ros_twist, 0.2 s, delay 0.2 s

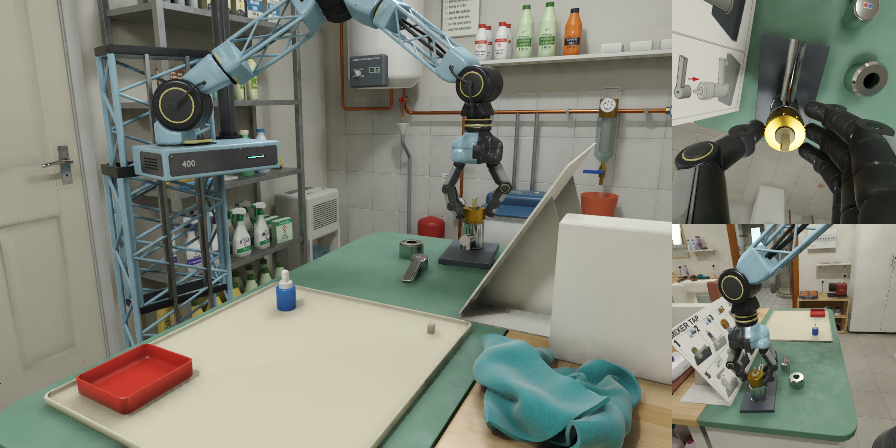R 743 372 973, 1 0 -100, -87 -49 0, 47, tips 0 -35 176, 30 32 178, 0 35 178, -30 31 178. Camera 1378 -645 1216, -72 65 -23, 68 74 -2

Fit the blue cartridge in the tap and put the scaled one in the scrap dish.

twist: {linear: {x: 0.004, y: 0.002, z: 0.002}, angular: {x: 0.00, y: 0.00, z: 0.88}}
gripper: {position: 0.029}
thumb: {thumb_x: 0.000, thumb_y: 0.031, thumb_z: -0.014}
index: {index_x: 0.000, index_y: -0.019, index_z: -0.006}
middle: {middle_x: 0.000, middle_y: -0.025, middle_z: -0.003}
ring: {ring_x: 0.000, ring_y: -0.020, ring_z: -0.006}
